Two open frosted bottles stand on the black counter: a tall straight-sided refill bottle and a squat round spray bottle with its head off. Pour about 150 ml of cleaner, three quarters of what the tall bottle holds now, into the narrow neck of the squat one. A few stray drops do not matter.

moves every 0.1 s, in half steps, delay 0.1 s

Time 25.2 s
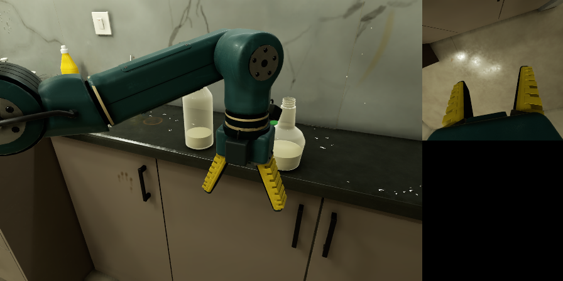C528 R514574340500600500592500460092e442524322

hold
R494500510502498497500
R482498527506498490500
R467496548512496484500
R454492566516492477500
R449488575522492474500
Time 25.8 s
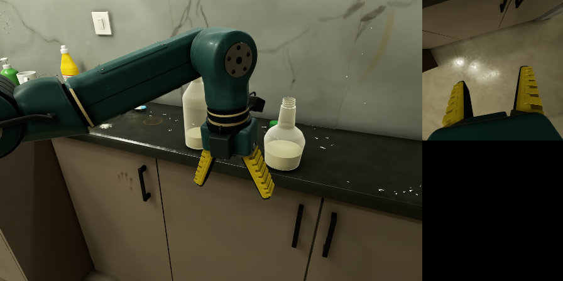C528 R510573346507600504592495462092e436525320

R448488574527492474500
R453490572529492478500
R458492573533494480500
R461490570535494483500
R461490567536494486500
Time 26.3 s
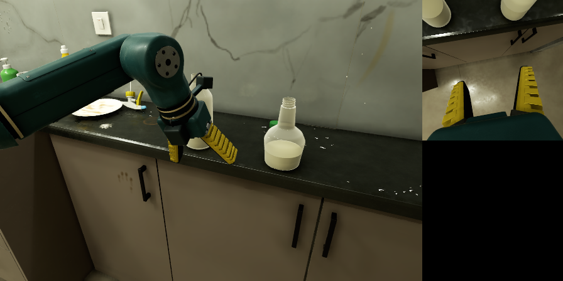C528 R495570368530590532592482465092e420526307

R466492566538498487500
R471492562538498490500
R474490557539498493500
R476490553540500495500
R477492551539500497500
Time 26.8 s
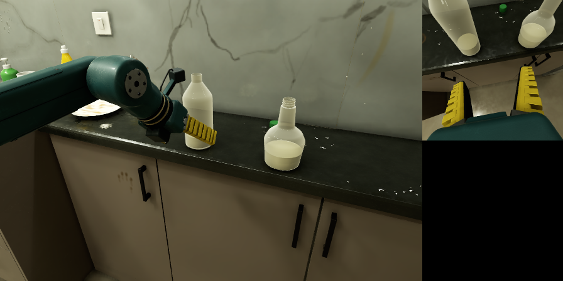C528 R487567385536571560591486461092e415524296

R481494549539500497500
R483494545539500497500
R486494540538500499500
R490494541537498496500
R492496542537494489500
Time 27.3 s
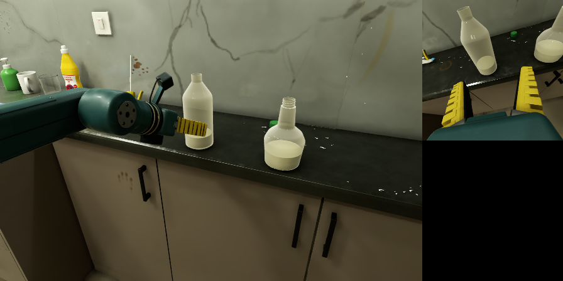C528 R482566397538548579591498458092e416524292

R494496538536494486500
R499494537534496485500
R500496535534496485500
R502496529531496486500
R502496520524498491500
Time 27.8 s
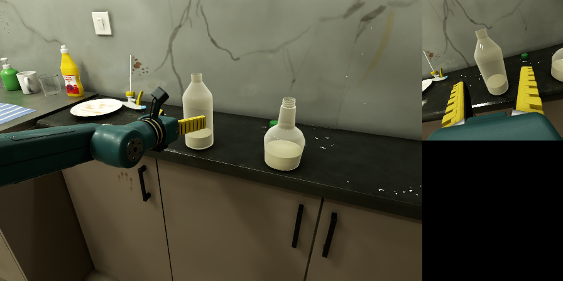C528 R481564408538512592593500462092e420526298

R504496514517500494500
R500500507509500496500
hold
hold
R502500504
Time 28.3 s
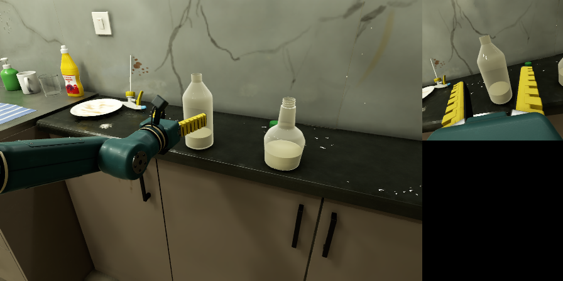C528 R482564410538500593593500462092e422528303

R511500525
R518498548
R525496563
R527500565
R525500563
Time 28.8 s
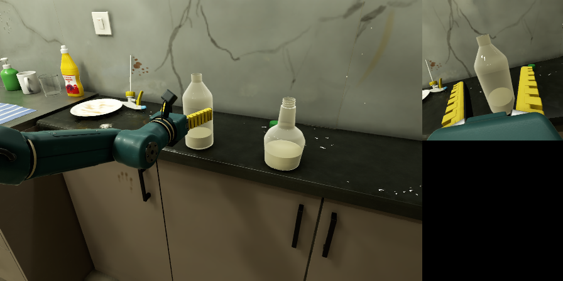C528 R485564420538500593593500462092e425528312

R521500556
R515500539
R509500524
hold
R501500503
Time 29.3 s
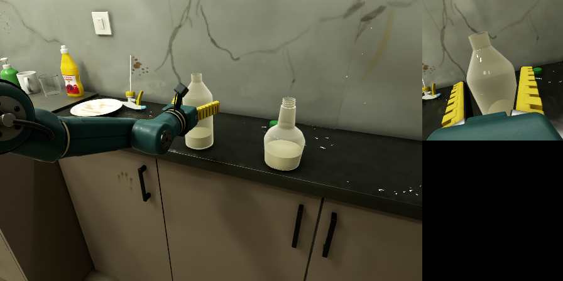C528 R491563433538500593593500462092e431528325

R500500500500500500460
R502500501500500500460
R500500500500500500460
R500500500500500500460
R500500500500500500490
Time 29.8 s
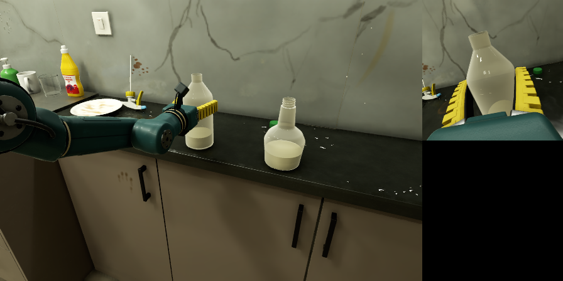C528 R491563433538500593593500462079e431527326

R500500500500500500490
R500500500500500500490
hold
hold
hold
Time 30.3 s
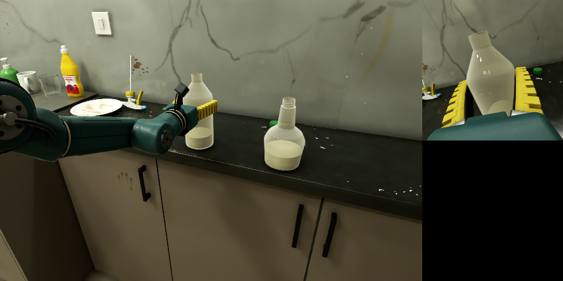C528 R491563433538500593593500462079e431527326

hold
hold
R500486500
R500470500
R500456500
